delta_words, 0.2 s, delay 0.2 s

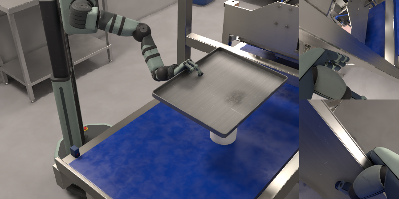R 185 839 1350, 73 15 -67, 11 -99 -10, 0, tips 13 26 104, 19 35 103, 5 36 102, -9 34 51. L 47 585 1901, 0 100 0, -100 0 -4, 81, tips 13 10 103, 18 -89 104, 3 -89 105, -11 -90 102. Camera 1096, -2 58 81, 100 3 0

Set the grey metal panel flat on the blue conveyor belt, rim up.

R right 14 up 67 near 13 tipaway 3 tipleft 3t503529487i496490495m499495497r500501497 L left 1 up 1 away 1 tipaway 0
